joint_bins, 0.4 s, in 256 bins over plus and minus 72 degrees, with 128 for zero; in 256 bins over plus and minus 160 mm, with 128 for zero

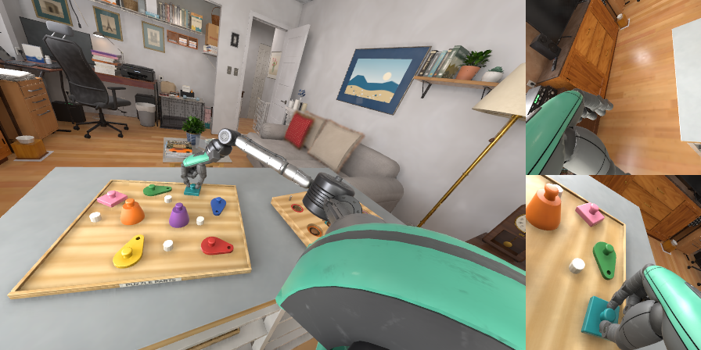R joints 72 67 -49 79 93 -64 -29, 623 -403 39, 1 0 -100, 84 54 1, 6, tips 15 32 125, 16 62 126, 6 43 74, -10 40 65, -21 39 59. L joints 127 55 -53 109 89 -116 51, 447 220 385, 0 0 -100, -100 0 0, 96, tips 15 12 123, 21 -106 124, 4 -106 125, -13 -107 122, -28 -104 102. Torso joints 150. Base. Head -55 20. Camera 179 -76 414, 43 -77 -47, -79 -57 21

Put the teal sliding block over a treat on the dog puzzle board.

130 128 129 128 128 125 129 0 128 131 127 129 125 127 128 128 126 128 128 126 129 129 126 128 128 128 128 128 128 128 255 128 128 128 128 128 128 128 128 128 128 128 128 128 128 128 128 128 128 128 128 128
